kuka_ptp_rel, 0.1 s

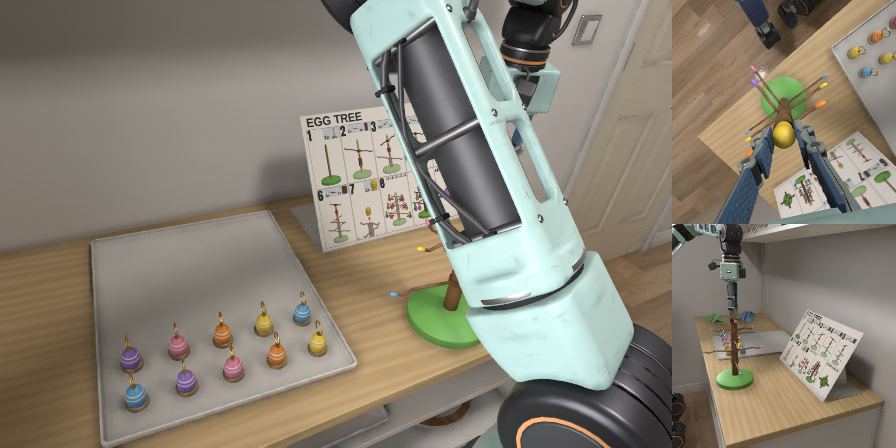R joints -23 44 -85 100 45 80 133, 413 -257 1070, 0 0 -100, 41 91 0, 31. Torso joints 356. Base. Camera -60 279 1424, 72 -41 -57, -45 -89 7

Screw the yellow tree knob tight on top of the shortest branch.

PTP_REL {A1 0.16, A2 -1.21, A3 1.18, A4 0.01, A5 -1.18, A6 -0.85, A7 -4.83}
GRIP(40.8)
